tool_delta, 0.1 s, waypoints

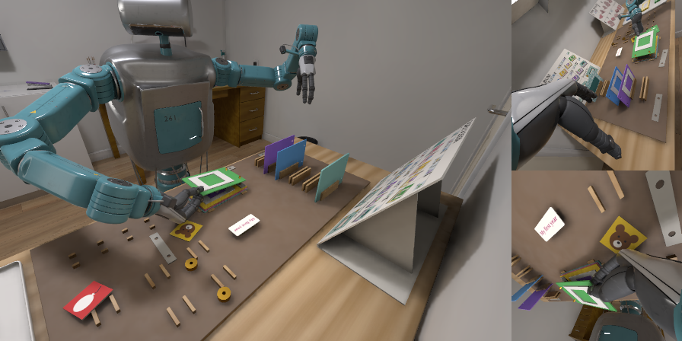R -133 367 490, 51 -2 86, -1 100 4, 0, tips 15 40 124, 20 52 124, 4 53 125. L 181 200 881, 0 100 0, -9 0 100, 96, tips 15 12 123, 21 -106 124, 4 -106 125. Base. Camera 1230, 2 52 86, 100 -4 0

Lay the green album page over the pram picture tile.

R501498503487500503500t506523490i500486493m501493496 L501499500500499499500 B500500500
